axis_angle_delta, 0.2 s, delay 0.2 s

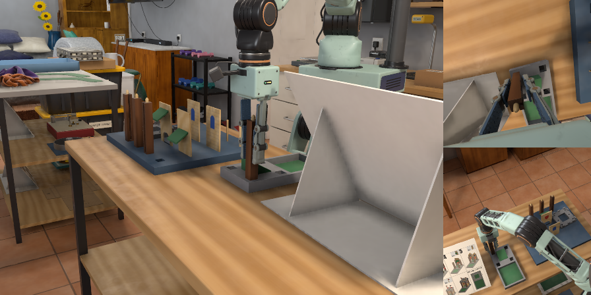R 620 115 908, 0 1 -100, -31 -95 -1, 32. Base. Camera 1335 655 1183, -72 -63 -29, -66 75 1

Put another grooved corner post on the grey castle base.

position: 0.0 0.1 1.2; rotation: -0.60 -0.80 -0.06 0.1; gripper: 3.2
base: 0.0 0.0 0.0
